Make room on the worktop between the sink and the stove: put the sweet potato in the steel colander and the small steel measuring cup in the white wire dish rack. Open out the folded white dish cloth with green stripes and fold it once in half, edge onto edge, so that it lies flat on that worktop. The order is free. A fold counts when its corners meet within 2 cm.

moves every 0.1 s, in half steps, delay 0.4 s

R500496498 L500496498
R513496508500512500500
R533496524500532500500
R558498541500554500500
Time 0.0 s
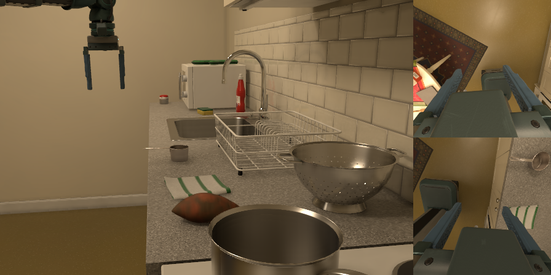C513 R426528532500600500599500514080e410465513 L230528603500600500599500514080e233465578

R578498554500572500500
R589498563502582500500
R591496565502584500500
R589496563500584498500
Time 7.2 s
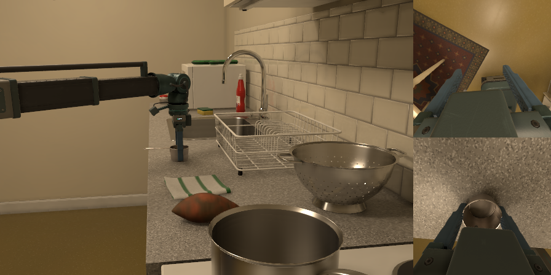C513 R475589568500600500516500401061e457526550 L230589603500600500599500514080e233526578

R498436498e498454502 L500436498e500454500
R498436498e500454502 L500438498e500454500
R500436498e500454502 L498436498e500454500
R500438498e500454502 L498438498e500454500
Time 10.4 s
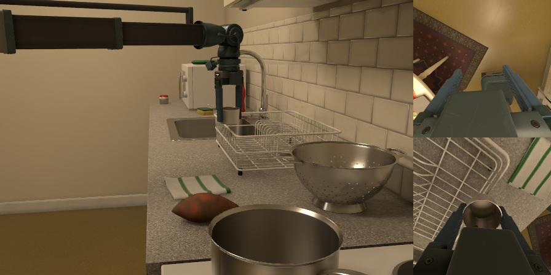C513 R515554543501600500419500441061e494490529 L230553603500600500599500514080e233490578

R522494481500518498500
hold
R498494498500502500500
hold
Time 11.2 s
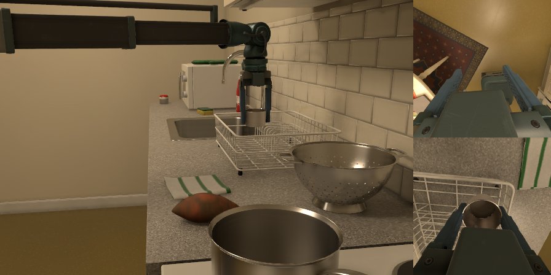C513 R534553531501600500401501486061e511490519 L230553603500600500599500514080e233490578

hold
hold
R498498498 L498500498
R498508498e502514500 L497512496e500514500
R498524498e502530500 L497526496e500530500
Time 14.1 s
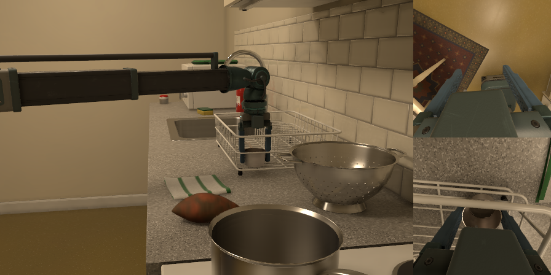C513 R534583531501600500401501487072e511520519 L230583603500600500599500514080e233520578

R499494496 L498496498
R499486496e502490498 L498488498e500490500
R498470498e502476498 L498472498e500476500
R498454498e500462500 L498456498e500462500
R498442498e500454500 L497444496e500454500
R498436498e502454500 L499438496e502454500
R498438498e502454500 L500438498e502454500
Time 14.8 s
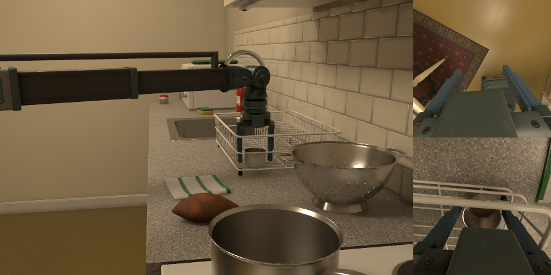C513 R534582531501600500401501487080e511519519 L230582603500600500599500514080e233519578

R498438498e502454500 L500440498e500454502
R500436498e502454500 L498438498e500454500
R500436498e502454500 L498438498e500454500
R498438498e502454498 L498440498e500454500
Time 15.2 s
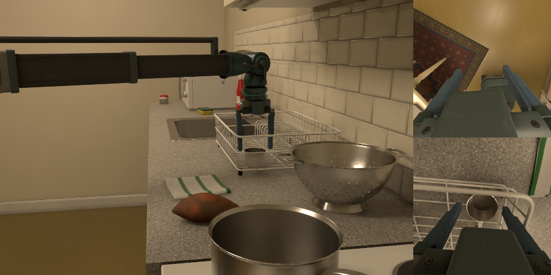C513 R534572531501600500401501487080e511510519 L230572603500600500599500514080e233510578

R498442498e500454498 L498444498e500454500
R498452498e502456500 L498454498e500456500
R498470498e502474500 L498472498e500474500
hold
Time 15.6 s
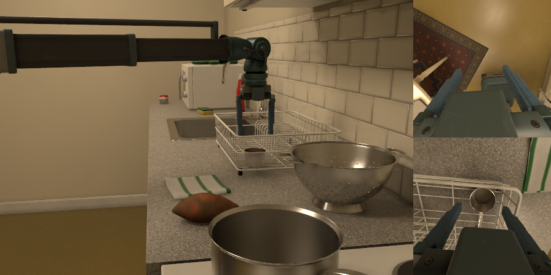C513 R534562531501600500401501487080e511500519 L230562603500600500599500514080e233500578

hold
hold
L499496496
R497494496
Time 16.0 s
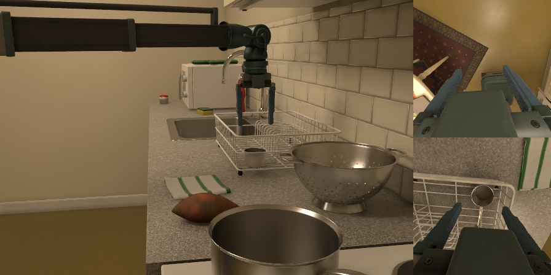C513 R534555531501600500401501487080e511492519 L230555603500600500599500514080e233492578

R489494477500488502500
R477496451501474506500
R461496420499458510500
R452494397500444514500
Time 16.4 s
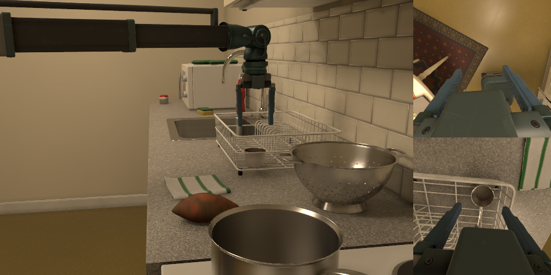C513 R534555531501600500401501487080e511492519 L230555603500600500599500514080e233492578

R445494388500438516500
R445494384502438516500
R445492386504438516500 L498498498
R445492386506436515500
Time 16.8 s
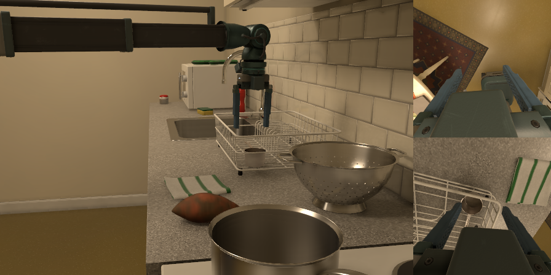C513 R530555522497600500405497470080e509492511 L230555603500600500599500514080e233492578

R445490386506436517500
R445490384508438517500
R447490386510438517500
R445488386511438519500
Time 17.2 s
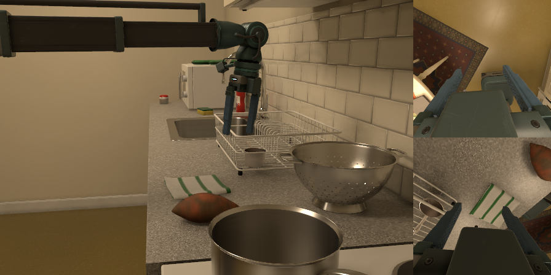C513 R517554495485599498433488427080e503492491 L230555603500600500599500514080e233492578

R445488386513438519500
R445486386514440518500
R453488403514450516500
R464488426510462513500
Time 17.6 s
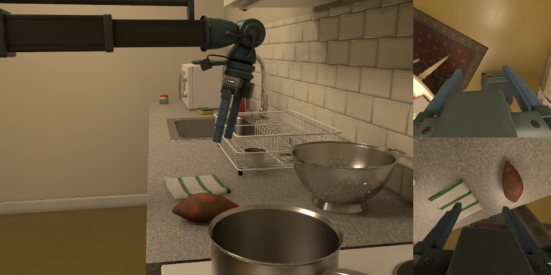C513 R506553472475597496473489404080e498492471 L230555603500600500599500514080e233492578

R478492454505476507500
R489494481
hold
R498496500500500500500
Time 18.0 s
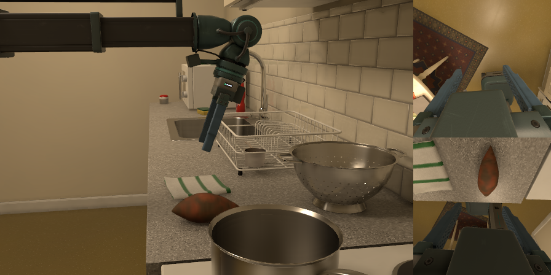C513 R496551451465594494513498401080e493492453 L230555603500600500599500514080e233492578

hold
R498502498 L498502498
R500516498e500518500 L498516498e500518500
R500534498e500534500 L498534498e500534500
R498548498e496544499 L498548498e500544500
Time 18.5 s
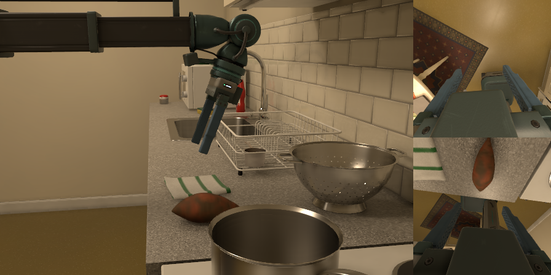C513 R494551447464593493520500402080e492492448 L230555603500600500599500514080e233492578

R498556498e492548499 L498556498e500548500
R498554498e494546499 L498556498e500546500
R498554498e496546499 L498556498e500546500
R498554498e498546500 L498556498e500546500
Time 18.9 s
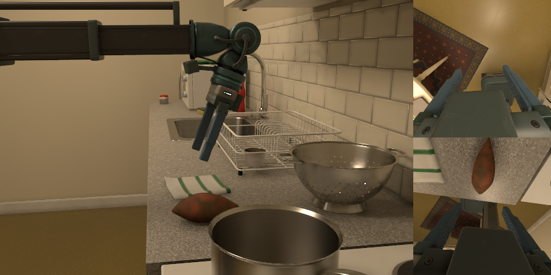C513 R494556447464593493520500402080e492496448 L230560603500600500599500514080e233496578

R498546498e502546500 L498550498e500546500
R498532498e508538501 L498536498e500538500
hold
hold
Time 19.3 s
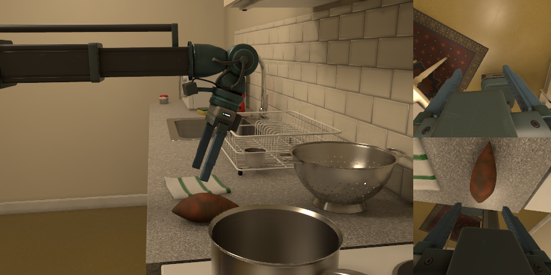C513 R494566447465593493520500402080e491506448 L230570603500600500599500514080e233506578

hold
hold
hold
R500500498 L500500498
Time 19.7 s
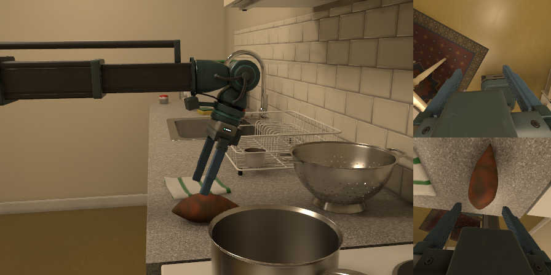C513 R494572447464593493520500402080e492514449 L230576603500600500599500514080e233514578

R500510498e500514500 L500512498e500514500
R498528498e500530500 L498528498e500530500
R498544498e496542499 L498544498e500542500
R498554498e492546499 L498554498e500546500
R498556498e492546499 L498558498e500546500
R498554498e496546499 L498556498e500546500
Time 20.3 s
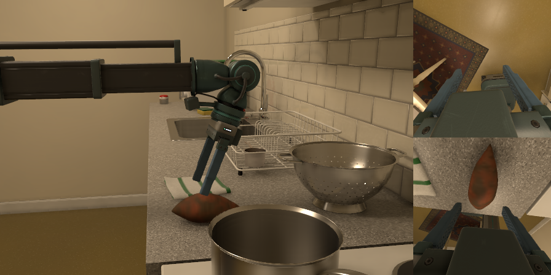C513 R494573447464593493520500402080e492514449 L230577603500600500599500514080e234514578

R498546498e502546500 L498548498e500546500
R500530498e508536501 L498534498e500536500
hold
R498496498
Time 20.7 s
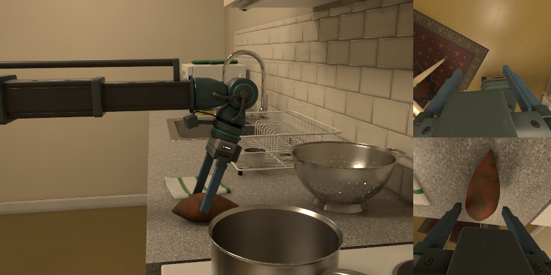C513 R494583447465593493520500402080e491524448 L230587603500600500599500514080e233524578

hold
hold
hold
R498496498500500500460
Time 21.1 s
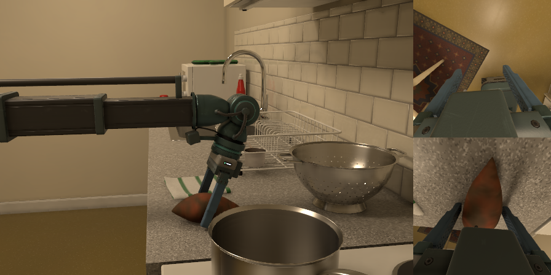C513 R494590447464593492520500402080e492531448 L230594603500600500599500514080e233531578

R498496498500500500460
R500496498500500500460
hold
R498498498500500498460
R498498498502500498490
R498498498502500500490
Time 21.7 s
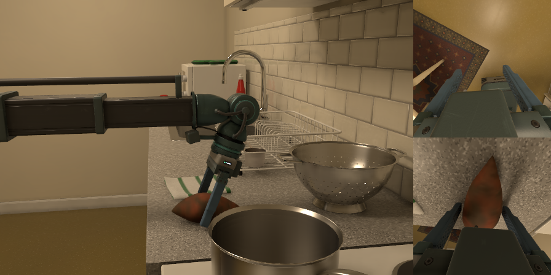C513 R494589447463593492520500402073e492531449 L230594603500600500599500514080e233531578

R498498498500500500490
hold
hold
hold
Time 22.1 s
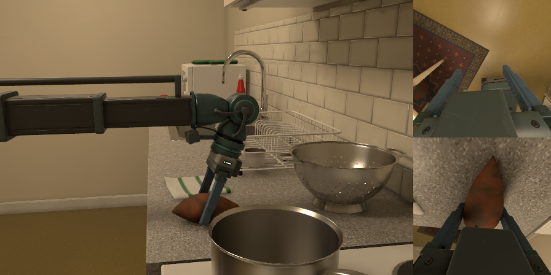C513 R494589447464593493520500402064e492531449 L230594603500600500599500514080e233531578

hold
R498494498 L500494498
R498484498e498486498 L500484498e500486500
R498470498e500474498 L500470498e500474500
R498456498e502462500 L498458498e500462500
R498444498e506456501 L498446498e500456500
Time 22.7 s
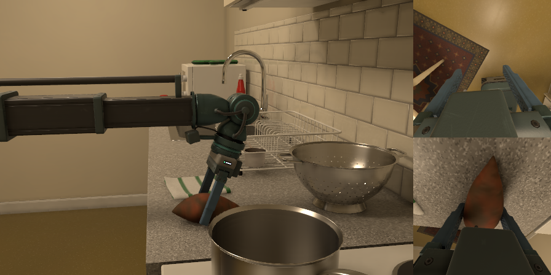C513 R494589447464593492520500402064e492531449 L230594603500600500599500514080e233531578

R498434498e512454502 L498438498e500454500
R498436498e510454501 L498438498e500454500
R500440498e504454499 L498440498e500454500
R498440498e502454500 L498438498e500454500
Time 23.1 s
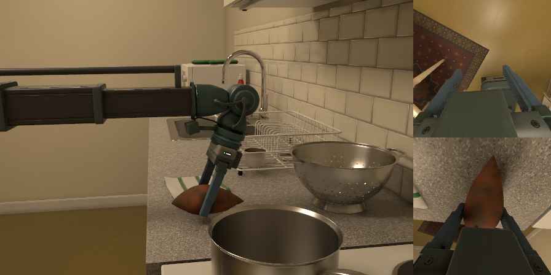C513 R494583447464593492520500402064e492526449 L230587603500600500599500514080e233526578

R498438498e504454499 L498438498e500454500
R498442498e502454500 L498440498e500454500
R498440498e502454500 L498438498e500454500
R498440498e502454500 L498438498e500454500
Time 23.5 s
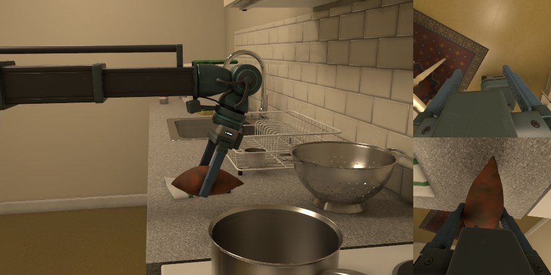C513 R494573447462592492520500402064e493516449 L230577603500600500599500514080e233516578

R498440498e502454500 L498440498e500454500
R498444498e500454500 L498442498e500454500
R498452498e494454499 L498452498e500454500
R498466498e494468499 L498466498e500468500
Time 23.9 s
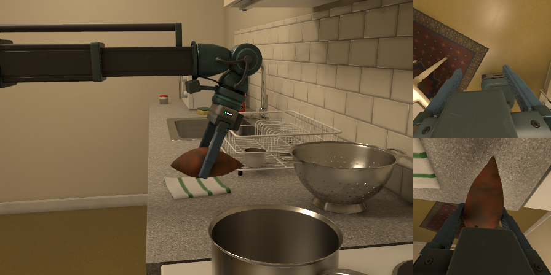C513 R494564447462592492520500402064e493506449 L230569603500600500599500514080e233506578

hold
hold
R515502504497514494500
R533504508492530489500
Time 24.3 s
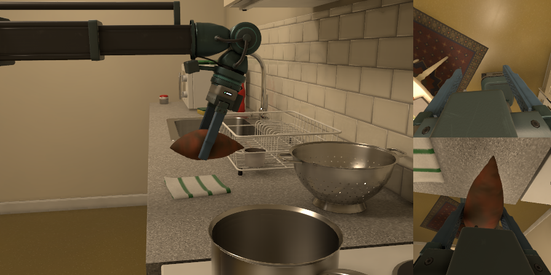C513 R494553447464593492520500402064e492496449 L230558603500600500599500514080e233496578

R550506512488544483500
R561508516485554480500
R565508518487560477500
R565506518489560479500
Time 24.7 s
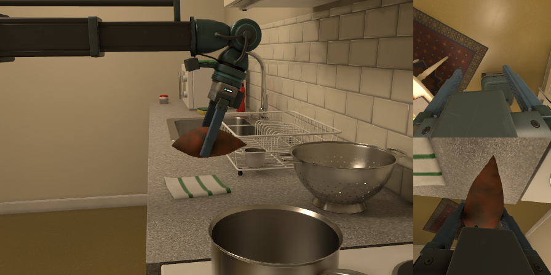C513 R496553448466594493514498401064e492494449 L230557603500600500599500514080e233494578

R565504516491560479500
R565504518493560479500
R565502518495562478500
R565500518497562480500
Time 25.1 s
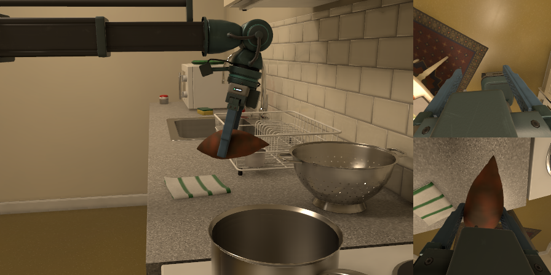C513 R509555451477597495473489404064e498494451 L230557603500600500599500514080e233494578

R565498518499562480500
R565498518499562480500
R563496518502562482500
R565494516506562481500
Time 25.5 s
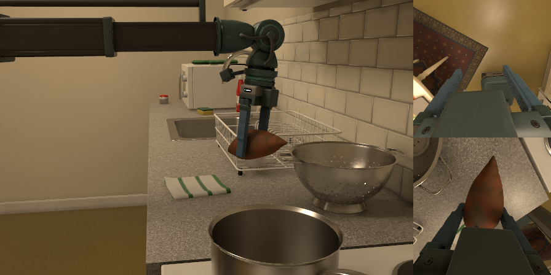C513 R523557455490599498433491426064e504494453 L230557603500600500599500514080e233494578

R565494516508562481500
R565492516510562483500
R565492518512562482500
R565490518512562484500
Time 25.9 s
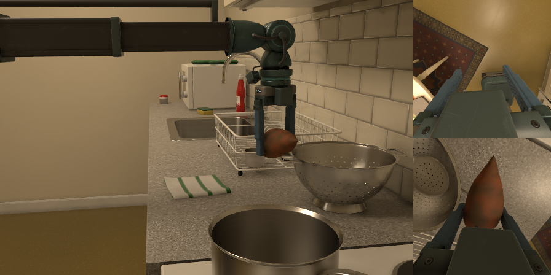C513 R537557460502600500407502463064e510494456 L230557603500600500599500514080e233494578

R565488518514560484500
R565486516516560484500
R563484516520560483500
R563482518520560485500
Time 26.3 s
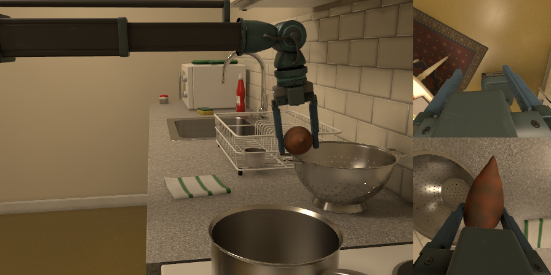C513 R551557463515599503401515508064e516494457 L230557603500600500599500514080e233494578

R565482518522560485500
R563480516522556485500
R550482512521546487500
R536484509517534492500
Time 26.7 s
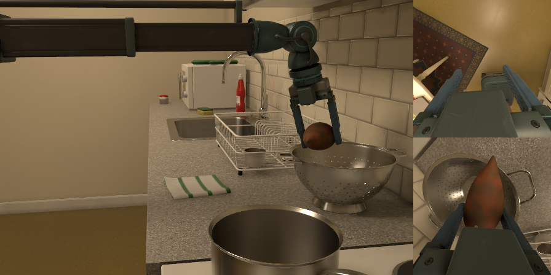C513 R565555467528596505417522551064e522494460 L230557603500600500599500514080e233494578

R519488504509518495500
L498498498
R498494498
hold
